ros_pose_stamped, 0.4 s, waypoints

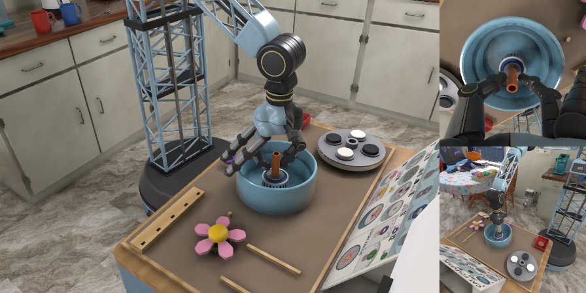R 755 -348 100, 0 0 -100, -59 -81 0, 22, tips 0 -24 176, 30 125 157, 0 21 178, -30 125 157. Camera 1179 -950 666, -59 57 -58, 71 70 -4
pose: {position: {x: 0.7549, y: -0.3481, z: 0.0999}, orientation: {x: -0.951, y: 0.310, z: 0.001, w: 0.001}}
gripper: {position: 0.0217}
thumb: {thumb_x: 0.0000, thumb_y: -0.0237, thumb_z: 0.1761}
index: {index_x: 0.0303, index_y: 0.1248, index_z: 0.1569}
middle: {middle_x: 0.0000, middle_y: 0.0213, middle_z: 0.1779}
ring: {ring_x: -0.0303, ring_y: 0.1245, ring_z: 0.1572}

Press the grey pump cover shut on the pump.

pose: {position: {x: 0.7544, y: -0.3485, z: 0.0906}, orientation: {x: -0.951, y: 0.310, z: 0.000, w: 0.000}}
gripper: {position: 0.0210}
thumb: {thumb_x: 0.0000, thumb_y: -0.0238, thumb_z: 0.1762}
index: {index_x: 0.0303, index_y: 0.1252, index_z: 0.1566}
middle: {middle_x: 0.0000, middle_y: 0.0214, middle_z: 0.1780}
ring: {ring_x: -0.0303, ring_y: 0.1256, ring_z: 0.1565}
